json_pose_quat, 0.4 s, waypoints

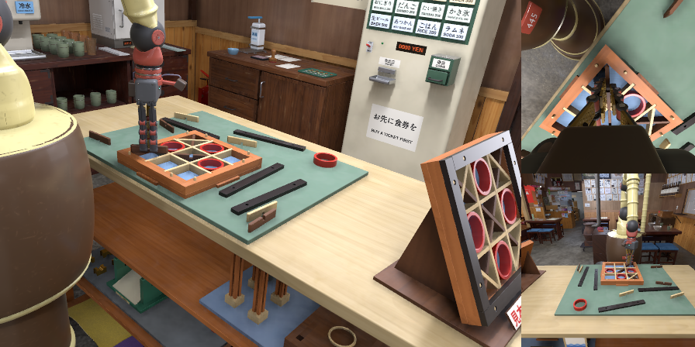R 401 8 69, -1 1 -100, 71 71 0, 7. Base. Camera -249 -889 507, 71 56 -42, 65 -76 8
{"arm": {"position": [0.401, 0.008, 0.069], "rotation": [0.006, -0.384, -0.923, 0.000], "gripper": 0.007}, "base": [0.000, 0.000, 0.000]}

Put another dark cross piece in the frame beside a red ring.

{"arm": {"position": [0.401, 0.008, 0.065], "gripper": 0.000}}
